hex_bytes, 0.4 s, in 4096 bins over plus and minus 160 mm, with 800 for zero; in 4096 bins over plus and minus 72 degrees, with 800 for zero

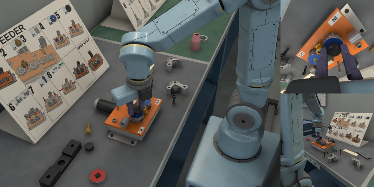R -17 614 640, 0 100 0, -86 0 -52, 25. Camera 698, -2 66 75, 100 3 0

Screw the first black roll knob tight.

829814805803801A08C8C
